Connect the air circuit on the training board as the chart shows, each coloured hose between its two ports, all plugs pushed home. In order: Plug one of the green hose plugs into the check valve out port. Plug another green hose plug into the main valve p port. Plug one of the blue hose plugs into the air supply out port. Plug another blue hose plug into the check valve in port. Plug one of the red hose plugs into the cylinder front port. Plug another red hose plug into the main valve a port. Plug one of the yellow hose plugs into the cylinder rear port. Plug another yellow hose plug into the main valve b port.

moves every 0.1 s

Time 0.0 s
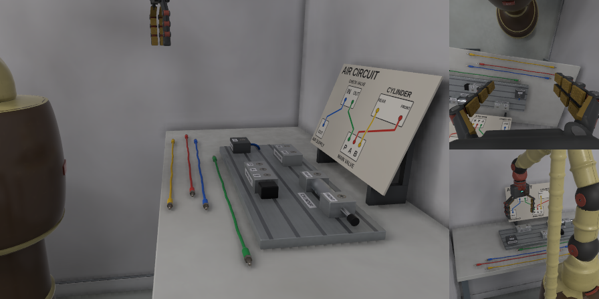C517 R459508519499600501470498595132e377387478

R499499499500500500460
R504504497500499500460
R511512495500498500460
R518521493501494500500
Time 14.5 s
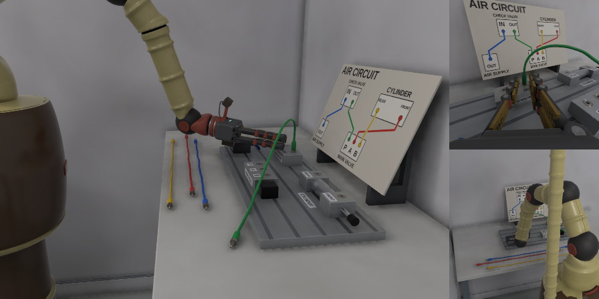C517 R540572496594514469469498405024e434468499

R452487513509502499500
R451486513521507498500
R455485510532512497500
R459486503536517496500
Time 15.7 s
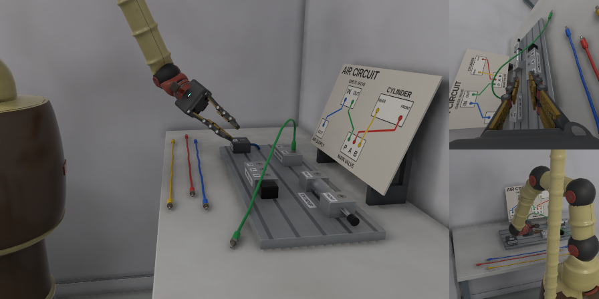C517 R505562482565546439437577491024e413439499

R498495465522530493500
R498496465521531492500
R498497466521531491500
R499497466520531491500
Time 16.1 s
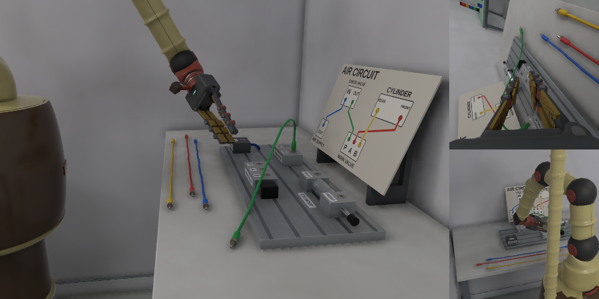C517 R505561467541561432456578543024e416436493

R500497466519532490500
R501497467518532490500
R500498466517533489500
R500497466516533489500
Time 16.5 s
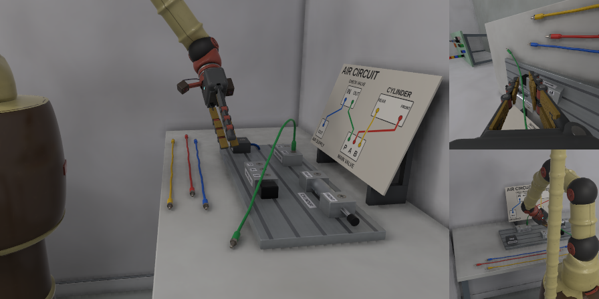C517 R505560456523571434488569571024e420434484

R500498465515534489500
R502498465515535488500
R502500465514536488500
R502500465514536487500
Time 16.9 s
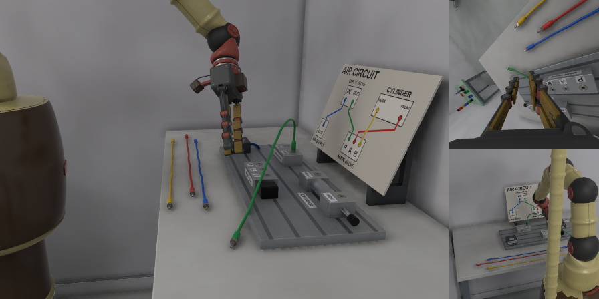C517 R506560440503583445542549576024e424434474

R503500465513536487500
R503500464513537487500
R502501466512537487500
R502500467512538487500
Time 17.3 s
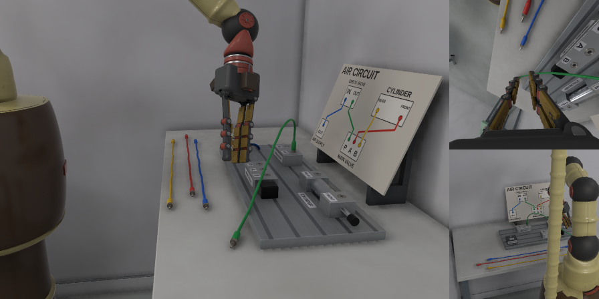C517 R507561428495591459579529554024e427435462

R501501470511538487500
R501501474511539487500
R500504475510540487500
R501506472510540488500
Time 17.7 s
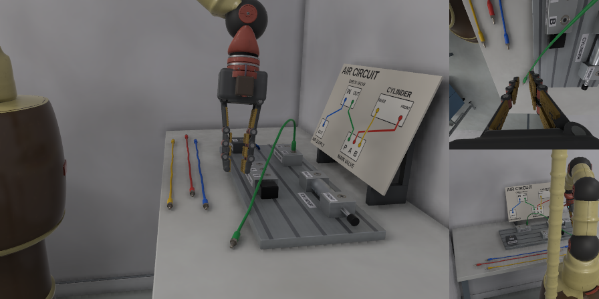C517 R508563415495598479600505500024e427436451

R501513468509533490500
R501521466506520494500
R500527471502509497500
R499527481
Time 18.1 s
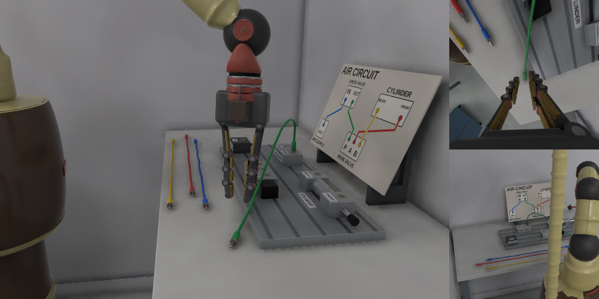C517 R509572402497599487596499473024e429442441

R498519492
hold
R498499500
hold
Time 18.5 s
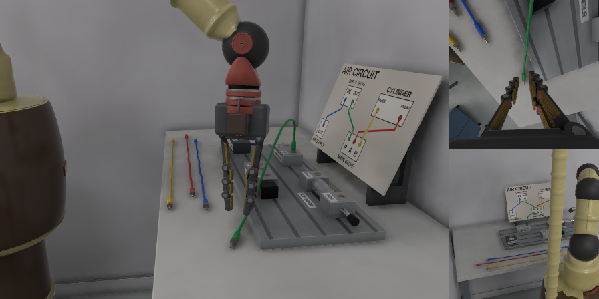C517 R509576400498599486597499474024e431445439

hold
hold
hold
R499497502
hold
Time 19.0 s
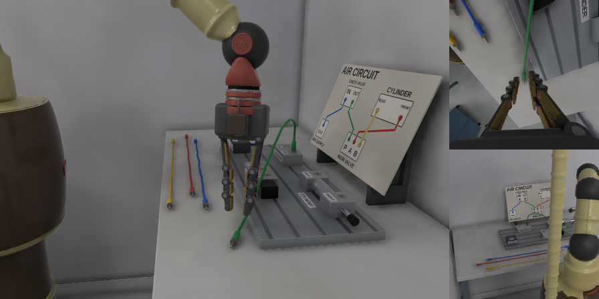C517 R509576400498599486597498474024e431445439

R499497502
hold
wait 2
R497505499500501500500
R497513497500503500500
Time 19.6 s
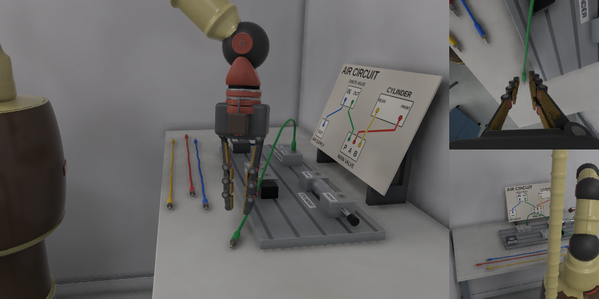C517 R509576401498599486596498474024e431445439

R496520497500503500500
R498520498500503499500
R498517498
R498514498
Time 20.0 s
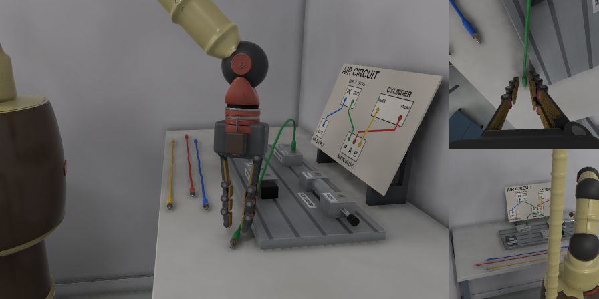C517 R508585399497599487595499470024e433450437

R499509499
R499506500
hold
R498500500
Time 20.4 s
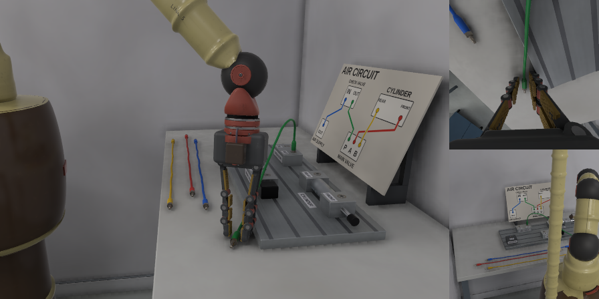C517 R508589399498599487595498470024e434453437

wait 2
R499498501
R499498501500500500476
R499499500
R498499499
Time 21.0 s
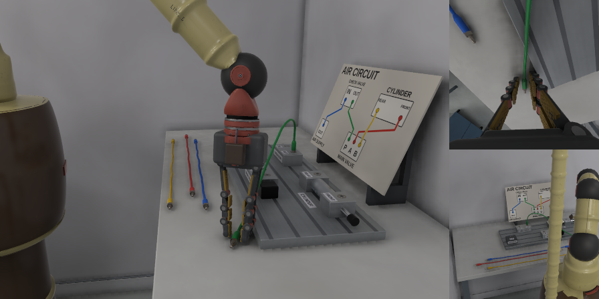C517 R508589399498599487595498470024e434453437

R498500499
hold
hold
R498499500
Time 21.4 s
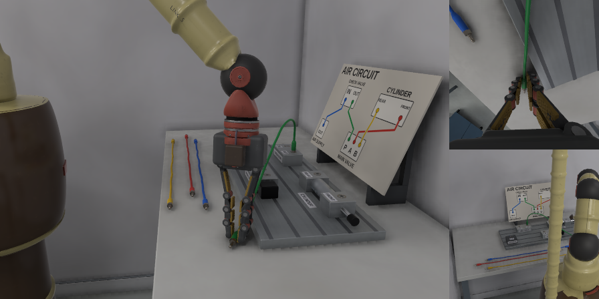C517 R508589398498599487595498470012e434453437

hold
hold
hold
R498493501
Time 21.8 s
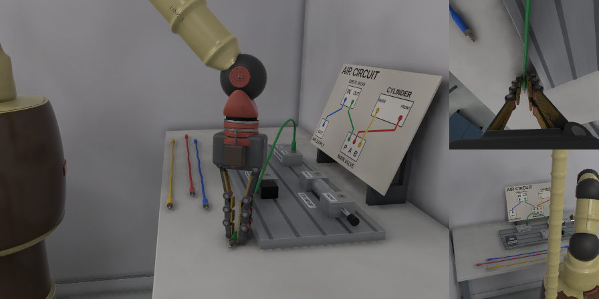C517 R508589398498599487595498470011e434453436

R498482502
R500468505502501498500
R500460510507503495500
R500460513511505491500
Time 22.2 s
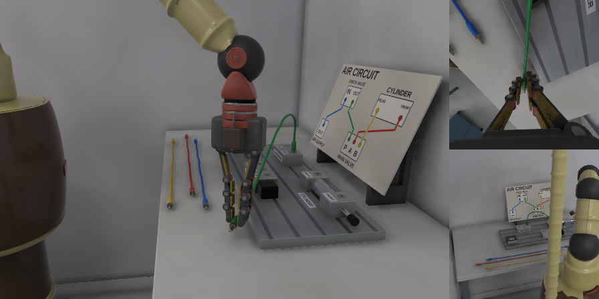C517 R508582399499599488595497469011e430446437

R499466516514507489500
R499473519515507489500
R499478522516507489500
R499481525516507488500
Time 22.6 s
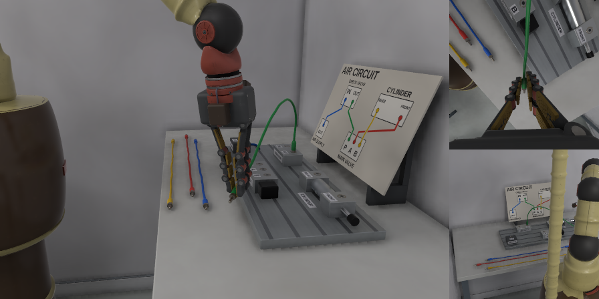C517 R508568407516598508590489458011e421436436

R500483526516507487500
R500484527516507488500
R499487528516507488500
R499490530516507488500
